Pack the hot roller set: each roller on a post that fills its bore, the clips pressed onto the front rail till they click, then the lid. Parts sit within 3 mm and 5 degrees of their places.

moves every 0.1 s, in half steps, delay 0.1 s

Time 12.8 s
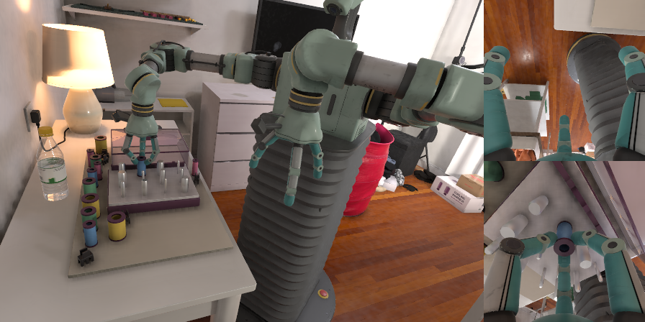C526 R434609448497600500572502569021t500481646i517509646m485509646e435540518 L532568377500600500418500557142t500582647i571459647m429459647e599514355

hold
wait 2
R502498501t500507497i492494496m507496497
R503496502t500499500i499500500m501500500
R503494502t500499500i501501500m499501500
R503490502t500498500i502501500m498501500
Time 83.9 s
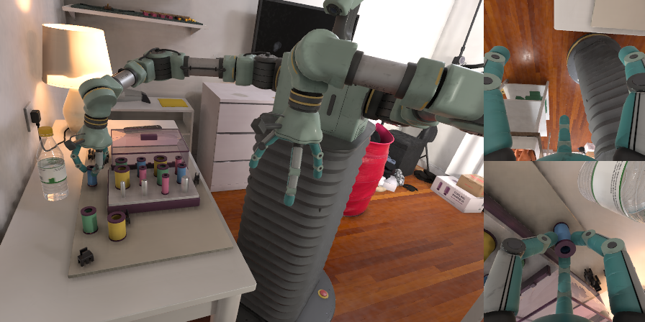C526 R399615439484599501432488572022t500481646i516509646m483510646e434542505 L532568377500600500418500557142t500582647i571459647m429459647e599514355

R533388479
R553386464
R579404447
R597428435
R606454429
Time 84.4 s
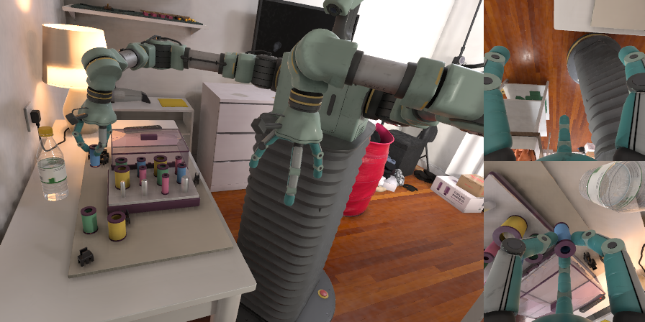C526 R409594433484599500432489572022t500481646i516509646m483510646e434533501 L532568377500600500418500557142t500582647i571459647m429459647e599514355

R607472427t500510495i488494494m511492494
R598490433m512491494
R583504445t500511495
R556520463i488493494m513491493
R532526481
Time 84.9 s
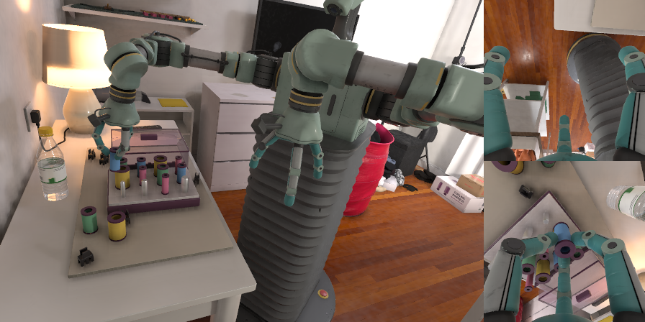C526 R428590419484599501432488572022t500482646i516509646m482510646e435531488 L532568376500600500418500557142t500582647i571459647m429459647e599514355

R514522493i487493494
Rt500512495m514490492
hold
hold
hold
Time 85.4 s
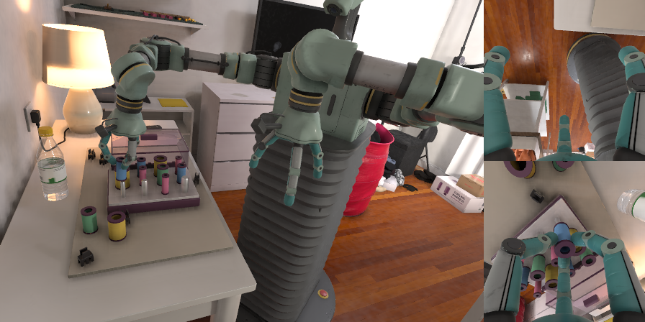C526 R431594417484599501432488572022t500482646i516509646m482510646e435533487 L532568377500600500418500557142t500582647i571459647m429459647e599514355

R501502503502500494500
R501508503503500488500t500513494i487492493m515490491
R501516503m516490491
R501522503i486491493m516489491
R503534502501500498500
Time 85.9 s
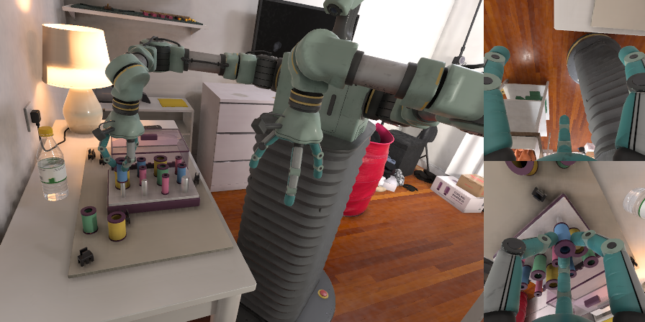C526 R431597417489599502431491572022t500482646i516509646m483510646e435535487 L532568377500600500418500557142t500582647i571459647m429459647e599514355

R503546502
R503554502
R503552502
R502542501
R503528499
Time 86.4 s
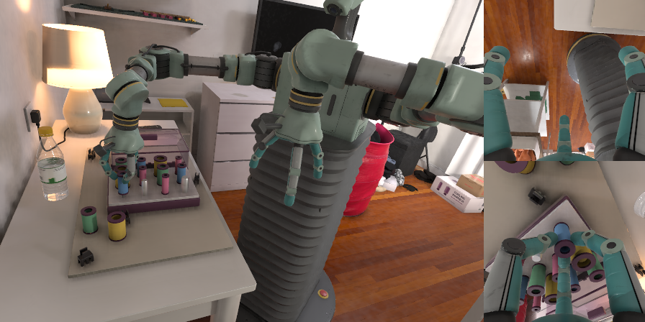C526 R431607417490599503431491572022t500481646i516509646m482509646e435541486 L532568377500600500418500557142t500582647i571459647m429459647e599514355

R503514499
hold
hold
hold
hold
R503500502t500507497i493496497m508494496
